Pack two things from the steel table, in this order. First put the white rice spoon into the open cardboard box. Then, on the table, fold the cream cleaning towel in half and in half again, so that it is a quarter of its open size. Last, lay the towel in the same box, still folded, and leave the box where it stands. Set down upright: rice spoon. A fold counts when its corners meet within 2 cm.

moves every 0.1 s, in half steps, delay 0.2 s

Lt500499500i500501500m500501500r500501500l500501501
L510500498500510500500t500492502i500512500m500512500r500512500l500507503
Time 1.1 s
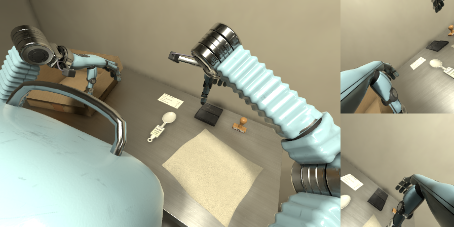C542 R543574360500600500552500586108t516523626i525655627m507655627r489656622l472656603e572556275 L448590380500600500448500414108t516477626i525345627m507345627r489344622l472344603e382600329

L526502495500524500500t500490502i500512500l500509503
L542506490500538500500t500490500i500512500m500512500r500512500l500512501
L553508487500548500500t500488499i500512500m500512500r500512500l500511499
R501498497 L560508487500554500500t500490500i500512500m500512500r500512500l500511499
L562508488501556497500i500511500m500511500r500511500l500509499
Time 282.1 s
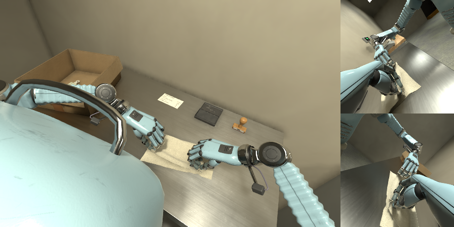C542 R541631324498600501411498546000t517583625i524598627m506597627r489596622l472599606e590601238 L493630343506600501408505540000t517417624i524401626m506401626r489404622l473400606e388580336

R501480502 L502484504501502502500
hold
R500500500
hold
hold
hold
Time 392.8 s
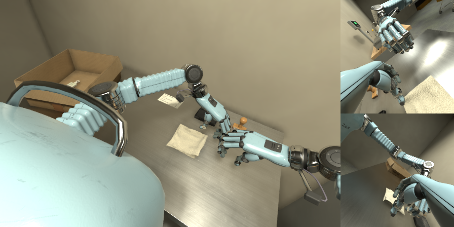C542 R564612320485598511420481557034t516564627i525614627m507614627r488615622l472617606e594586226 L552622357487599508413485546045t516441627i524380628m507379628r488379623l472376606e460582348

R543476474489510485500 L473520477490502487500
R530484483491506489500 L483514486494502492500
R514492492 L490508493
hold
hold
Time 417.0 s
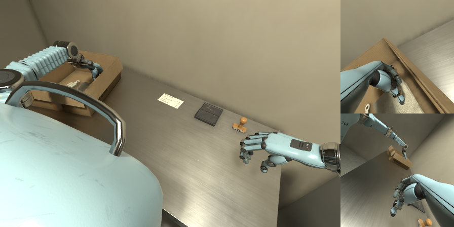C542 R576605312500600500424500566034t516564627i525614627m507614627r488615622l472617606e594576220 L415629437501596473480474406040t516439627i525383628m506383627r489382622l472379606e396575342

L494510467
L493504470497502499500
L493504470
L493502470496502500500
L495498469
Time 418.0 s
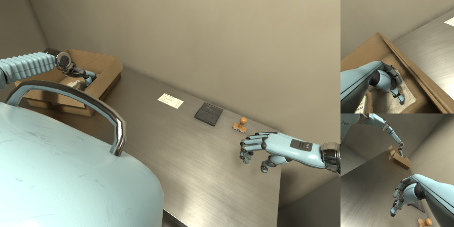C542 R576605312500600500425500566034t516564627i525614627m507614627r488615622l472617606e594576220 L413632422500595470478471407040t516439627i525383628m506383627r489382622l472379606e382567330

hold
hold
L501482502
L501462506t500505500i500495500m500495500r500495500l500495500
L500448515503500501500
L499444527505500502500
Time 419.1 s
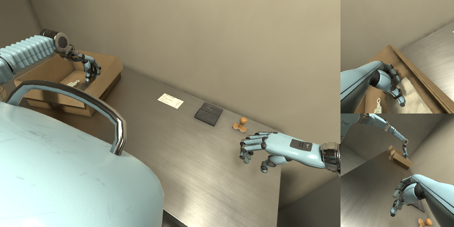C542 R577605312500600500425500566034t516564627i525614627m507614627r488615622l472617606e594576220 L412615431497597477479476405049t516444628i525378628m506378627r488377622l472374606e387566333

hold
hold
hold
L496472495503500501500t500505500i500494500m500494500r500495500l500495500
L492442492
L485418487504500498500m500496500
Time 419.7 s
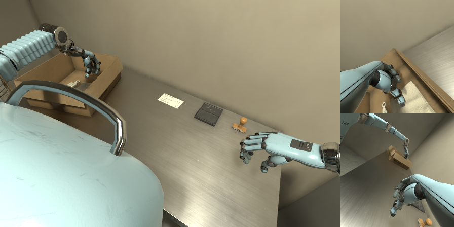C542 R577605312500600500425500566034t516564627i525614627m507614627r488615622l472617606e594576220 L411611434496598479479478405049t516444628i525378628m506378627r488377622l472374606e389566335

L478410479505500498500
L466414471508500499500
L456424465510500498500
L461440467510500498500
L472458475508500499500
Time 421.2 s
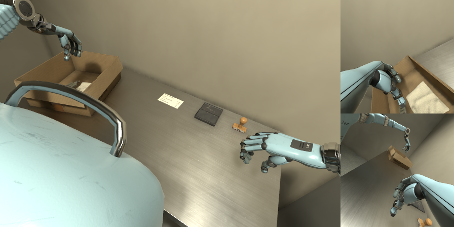C542 R577605312500600500425500566034t516564627i525614627m507614627r488615622l472617606e594576220 L399587427498599487480487403050t516445628i525380628m506377627r488376622l472378606e381559326

L491590534491498500500t501500500m500499500
L491590530492496501500t500497500i500504500m500501500
L493584523494496501500t500498500i500501500
L496576511494498501500t500495500i500502500m500503500
L497570503t500500499i500498500m500501500
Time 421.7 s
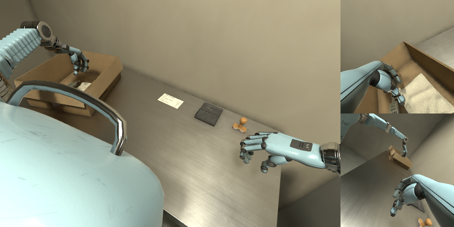C542 R577605312500600500425500566034t516564627i525614627m507614627r488615622l472617606e594576220 L397612436499597478482478404042t516441628i525383628m506380627r489382622l472379606e391568337

L496560495499500503500t500501500
L495548489498500501500
L495530483498500501500
L494518476498500501500
L492506471498500501500
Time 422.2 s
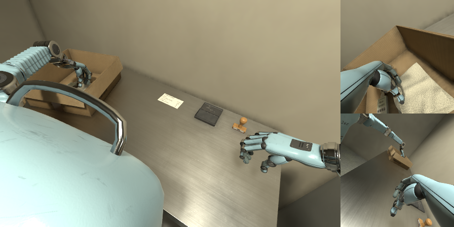C542 R576605312500600500425500566034t516564627i525614627m507614627r488615622l472617606e594576220 L396630436499596474483474405040t516439627i525383628m506383627r489382622l472379606e392575339

L491500469496500500500
L491498469
L493498468496500502500
L493498468
L492498471496500500500
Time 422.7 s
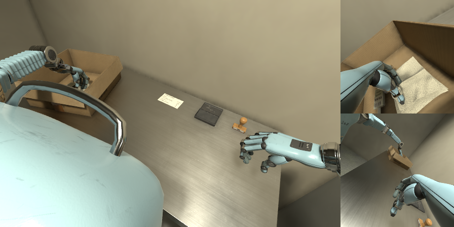C542 R577605312500600500425500566034t516564627i525614627m507614627r488615622l472617606e594576220 L394633429498596472483472406040t516439627i525382628m506383627r489382622l472379606e384572333

L491498469
L491498469496500500500
L491498469
L492494473497500499500
L494480481
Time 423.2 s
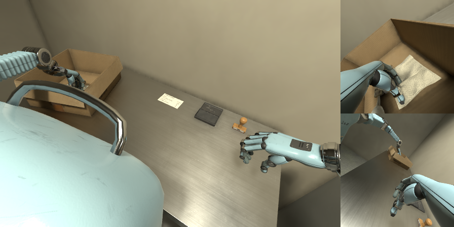C542 R577605312500600500425500566034t516564627i525614627m507614627r488615622l472617606e594576220 L391632420497595469483469406040t516439627i525382628m506383627r489382622l472379606e379567326

L499458492
L505436507
L511422519504500500500
L517414528508500499500
L519410529510502498500t500507500i500494500m500494500r500493500l500494500
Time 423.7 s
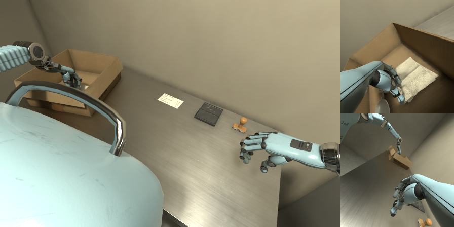C542 R576605312500600500424500566034t516564627i525614627m507614627r488615622l472617606e594576220 L391624417498595468483468407040t516439627i525382628m506383627r489382622l472379606e377563323

L519406524511502500500t500510501i500490500m500490500r500490500l501492500
L520404515513502501500l501492500
L523404507518504501500t500504500e502478495
L522406501518506501500e500478489
L517424499515504500500e498482490
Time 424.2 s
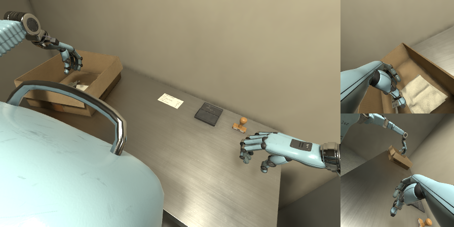C542 R577605312500600500425500566034t516564627i525614627m507614627r488615622l472617606e594576220 L396599424498597477482477404058t516448628i525374628m506374627r488373623l473371607e381561326

L513448499511502500500
L506472499506502499500
hold
hold
hold
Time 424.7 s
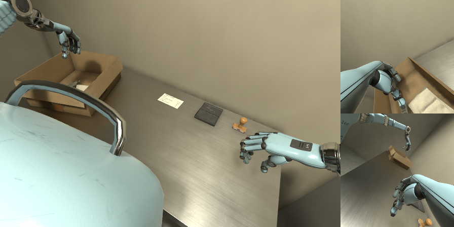C542 R576605312500600500425500566034t516564627i525614627m507614627r488615622l472617606e594576220 L400582425497599489479489403060t516449628i525373628m506373627r488372622l473369607e380557324

L505518491494506501500t500495500i500510500m500505500r500505500l500510499
L510540483486512502500
L515556478481516502500t500495500i500505500m500505500r500505500l500504500
L517564475477518503500t500496500i500502500m500505500r500505500l500502500
L517570473478518505500t500496500m500505500r500505500
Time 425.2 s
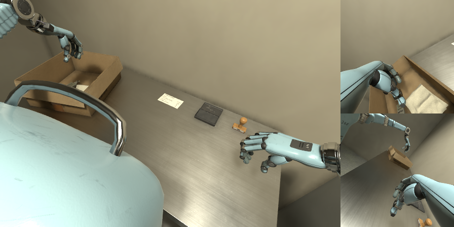C542 R577605312500600500425500566034t516564627i525614627m507614627r488615622l472617606e594576220 L401587422496598483473482405049t516445628i525381628m506377627r489377622l473378606e380558325

L518572472478518505500t500496500
L515574474480514504500t500499500i500502500m500500499
L509572476486510504500t500498500i500501500m500501500
L506568480491506504500t500499500i500502500
L505562481495502502500t500496499i499504499m500503500
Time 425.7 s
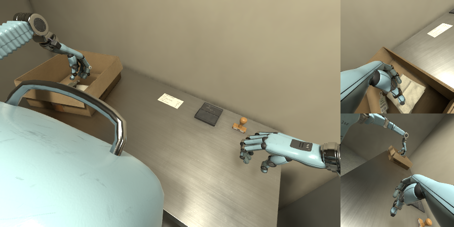C542 R577605312500600500425500566034t516564627i525614627m507614627r488615622l472617606e594576220 L405607414488593466461464416041t516440628i525383628m506382627r489382622l473379606e381562327

L503560481496500502500t500501500i500500499m500501500
L500558485t500501500i500498500m500499500
L500550491497500499500t500501500
L502542495
L502536499500500500500
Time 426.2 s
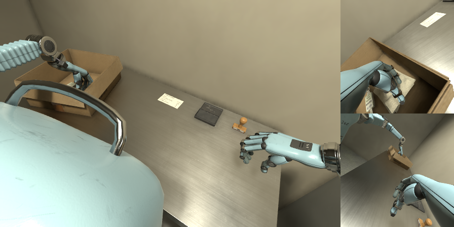C542 R576605312500600500425500566034t516564627i525614627m507614627r488615622l472617606e594576220 L406624410485591462460459418040t516439628i525384627m506383627r489382622l473379606e379563325

L502528504
L505518511
L511508519
L513502525
L511500526
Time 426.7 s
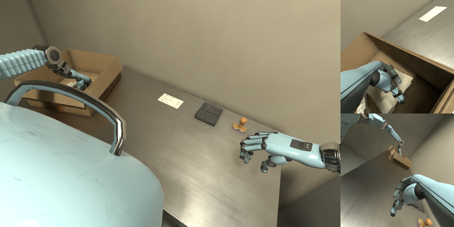C542 R576605312500600500425500566034t516564627i525614627m507614627r488615622l472617606e594576220 L407632411485591461460459418040t516439627i525383627m506383627r489382622l473379606e379566327

L511498526e522508521
L512500523
L508498514
hold
hold
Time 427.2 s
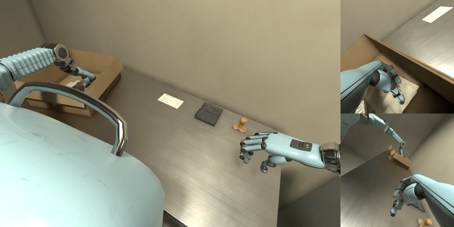C542 R577606312500600500425500566034t516564627i525614627m507614627r488615622l472617606e594576220 L410632418485591461460459418040t516439627i525383627m506383627r489382622l473379606e385570333

hold
L504502509
L506502519
L506500524
L505500522
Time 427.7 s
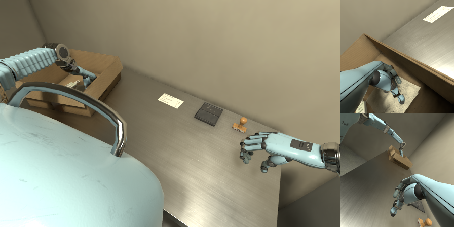C542 R576605312500600500425500566034t516564627i525614627m507614627r488615622l472617606e594576220 L411632419485591461460459418040t516439627i525383627m506383627r489382622l473379606e386570334

L504500520
L504500520
L503500512
hold
hold
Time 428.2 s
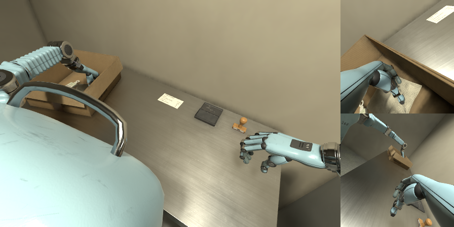C542 R577605312500600500425500566034t516564627i525614627m507614627r488615622l472617606e594576220 L412632425485591461460459418040t516439627i525383627m506383627r489382622l473379606e393574339

hold
L498478501
L498454501502500499500t500505500i500494500m501495500r500495500l500495500
L494432501506496499500m500495500
L487420501508492499500i500496500
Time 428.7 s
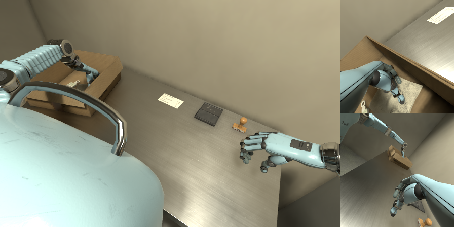C542 R577605312500600500425500566034t516564627i525614627m507614627r488615622l472617606e594576220 L412629425485591462460459418040t516439627i525383627m506382627r489382622l473379606e393573340

L481410502512490497500
L479404503515490495500t500506500i500495500m500495500r500495500l500494500
L475404498517488495500m500495500r500495500
L471404493519486494500
L467406490520484496500
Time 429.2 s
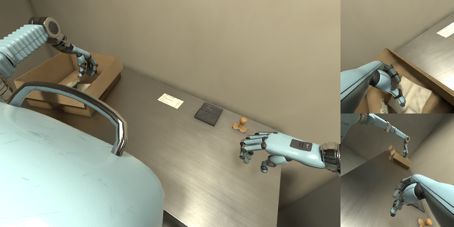C542 R577605312500600500425500566034t516564627i525614627m507614627r488615622l472617606e594576220 L408606426490595471466470411054t516446628i525375627m506375627r488374623l473371606e390566335

L469412489520484496500
L474430492518486496500
L482448493514490498500
L489472496
hold
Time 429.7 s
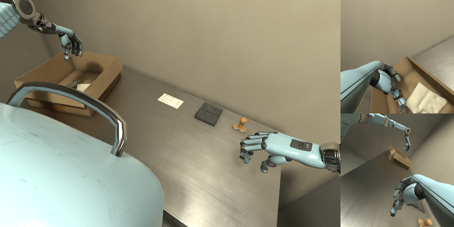C542 R576605312500600500424500566034t516564627i525614627m507614627r488615622l472617606e594576220 L400583425497599488478488403058t516448628i525373627m506373627r488372622l473369606e381558326

hold
hold
L511522500494506501500t500495500i500505500m500505500r500505500l500506500
L522544499486512502500l500510500
L529562502479518503500t500495500i500505500m500505500r500505500l500505500e527512532
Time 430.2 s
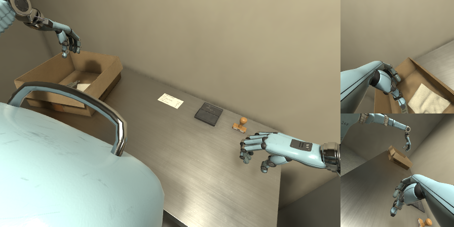C542 R576605312500600500425500566034t516564627i525614627m507614627r488615622l472617606e594576220 L400582425497599489479489403058t516448628i525373627m506373627r488373622l473369606e380557324

L532570503477520503500t500496499i500505500m500505500r500505500l500504500e535514539
L535576500476520506500t500496499i500505500m500505500r500505500
L531580497477518508500t500498500i500502500m500501500r500503500
L524578494483514505500m501500500
L515574489488508503500t499500500i500501500m500501500
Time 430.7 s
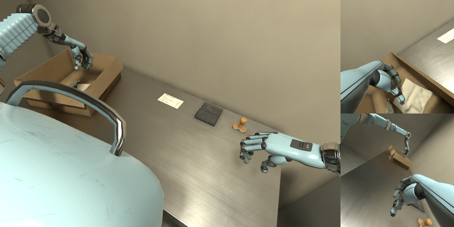C542 R577605312500600500425500566034t516564627i525614627m507614627r488615622l472617606e594576220 L408600424490595470463469412041t516439627i525382627m506382627r489381622l473379606e388562333

R499498498 L508570483493504503500t500499500
L504566483
L503562486498500501500
L501556488
L501546493
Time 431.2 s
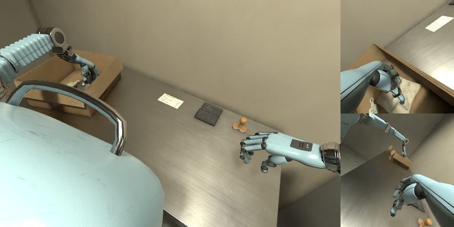C542 R577605312500600500425500566034t516564627i525614627m507614627r488615622l472617606e594576220 L411620421485592463459460418040t516439627i525383627m506383627r489382622l473379606e388568335

L502536499
L501526508
L500520515498500501500
L499510522
L497502528
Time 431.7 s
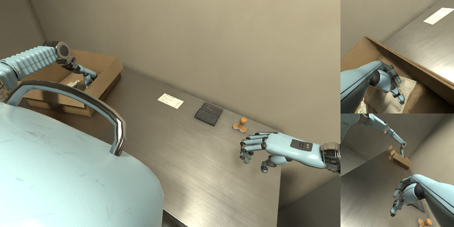C542 R577605312500600500425500566034t516564627i525614627m507614627r488615622l472617606e594576220 L411631421485591462459460418040t516439627i525383627m506383627r489382622l473379606e387571335

L496498530
L497498528
L498498516
L500500504
hold
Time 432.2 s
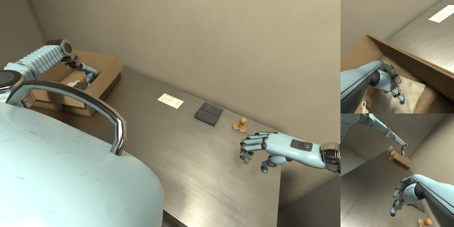C542 R577605312500600500425500566034t516564627i525614627m507614627r488615622l472617606e594576220 L410631428485591461459459418040t516439627i525383627m506383627r489382622l473379606e397575342

hold
L497500508
L496500515
L497500519
L496500517
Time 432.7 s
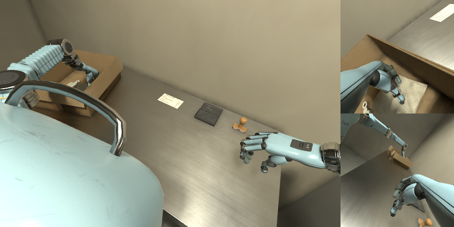C542 R577605312500600500425500566034t516564627i525614627m507614627r488615622l472617606e594576220 L410632429485591462460459418040t516439627i525383627m506383627r489382622l473379606e399576343

hold
hold
hold
L500500500
hold
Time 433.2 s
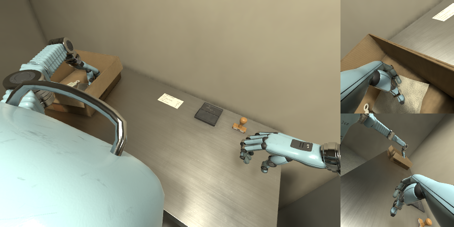C542 R577605312500600500425500566034t516564627i525614627m507614627r488615622l472617606e594576220 L409632432485591462459459418040t516439627i525383627m506383627r489382622l473379606e407577347

L500488500502500499500
L498468496504500498500
L497444493505496498500t500505500i500495500m500495500r500495500l500495500
Re501500502 L493424488509494496500e445458469
L487412486513492494500
L484406483515490495500
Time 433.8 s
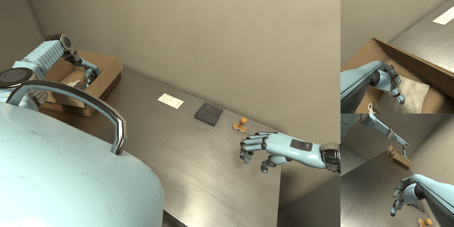C542 R577605312500600500425500566034t516564627i525614627m507614627r488615622l472617606e594576220 L409625431486592464460461417042t516440627i525382627m506382627r489381623l473378606e402574344

L482404484517488495500t500506500i500495500m500494500r500495500l500495500
L479404483517486495500i500495500
L476406480517484495500t500505500m500496500
L472410482517484495500
L475420483515486495500
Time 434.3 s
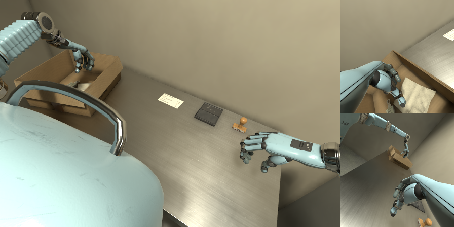C542 R577605312500600500424500566034t516564627i525614627m507614627r488615622l472617606e594576220 L405598428493597479469478407057t516447628i525374627m506373627r488373623l473370606e385561330

L481438486512490497500
L488462492508494499500
hold
L497496499
L500500500500500500500
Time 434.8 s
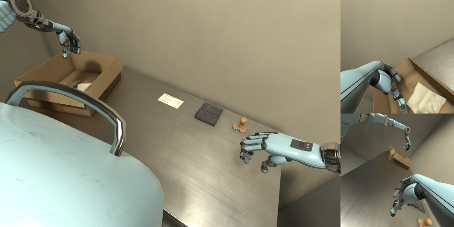C542 R577605312500600500425500566034t516564627i525614627m507614627r488615622l472617606e594576220 L400582425498599490478489403059t516448628i525373627m506373627r488372622l473370606e380557324

hold
hold
L509512505502492499500t500512499i500488500m500489500r500488500l500488500
L517526510505482496500t500519499i500482500m500482500r500482500l500482500
L523536514508476492500i500485500
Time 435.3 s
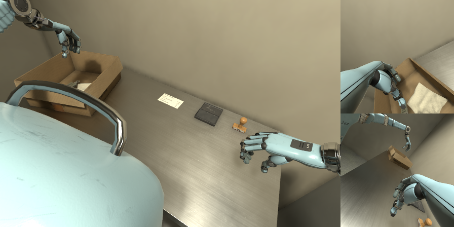C542 R577605312500600500425500566034t516564627i525614627m507614627r488615622l472617606e594576220 L400581425498599490479490403059t516448628i525373627m506373627r488372622l473370606e380557324

L526542515509474492500t500509499
L529544516510474493500r500498500l500499500
L529544516508476494500
L529552511508480494500
L526564508507484497500
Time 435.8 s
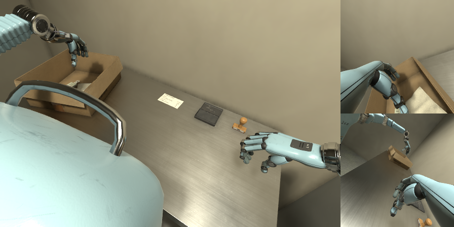C542 R577605312500600500425500566034t516564627i525614627m507614627r488615622l472617606e594576220 L406591429504600497500497400095t516467627i525355628m506355627r488355623l472351606e378558323

L519568505504490498500
L515566500
L512566497
L509564496
L505560498
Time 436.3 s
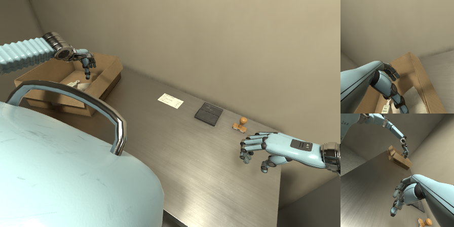C542 R577605312500600500425500566034t516564627i525614627m507614627r488615622l472617606e594576220 L413608432507600503513502401096t516467627i525355628m506355627r488354623l472351606e379561325

L504556498
L502552499e505506507
L500548500
L500538500
L497532499
